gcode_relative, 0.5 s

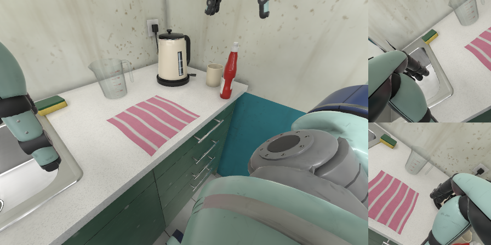R 276 -410 332, 0 0 -100, 100 0 0, 96, tips 15 -12 123, 21 106 124, 4 106 125, -13 107 122. L 312 -43 232, 0 0 -100, -100 0 0, 96, tips 15 12 123, 21 -106 124, 4 -106 125, -13 -107 122. Camera 103 -64 347, 51 -58 -64, -75 -67 1

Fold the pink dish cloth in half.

T1 G91 G1 X25.8 Y-0.1 Z-9.9 A-0.1 B0.1 C0.5 S84.9
T1 M100 (thumb) 0.0 10.4 1.1
T1 M100 (index) 0.0 -10.5 1.2
T1 M100 (middle) 0.0 -10.8 0.0
T1 M100 (ring) 0.0 -10.9 0.0
T2 G91 G1 X22.8 Y-28.1 Z-18.1 A0.0 B0.1 C0.5 S84.8
T2 M100 (thumb) 0.0 -10.4 1.1
T2 M100 (index) 0.0 10.5 1.2
T2 M100 (middle) 0.0 10.7 0.0
T2 M100 (ring) 0.0 11.0 0.0
